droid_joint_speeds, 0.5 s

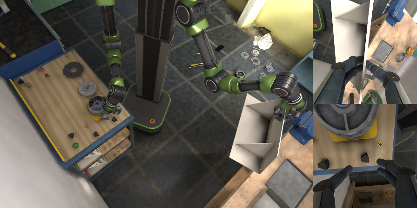R joints -30 0 95 -34 -76 -118, 475 -62 947, -2 0 -100, -87 49 2, 55, tips 0 -37 145, 12 35 147, -12 36 146. L joints 60 41 104 -20 -94 -165, 341 781 1345, 2 23 -97, 7 97 23, 0, tips 0 6 145, 12 -7 146, -12 -8 146. Torso joints 810. Base. Camera 904 297 2176, -44 -9 -89, -33 94 7

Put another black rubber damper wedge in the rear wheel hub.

[0.07, -0.07, -0.04, 0.23, 0.40, -0.50, 0.56, 0.000, 0.000, 0.000, 0.000, 0.000, 0.000, 0.000, 0.000, 0.000, 0.00, 0.00, 0.00, 0.00, 0.00, 0.00, 1.00, 0.000, 0.000, 0.000, 0.000, 0.000, 0.000, 0.000, 0.000, 0.000, 0.000, 0.000, 0.000, 0.000]
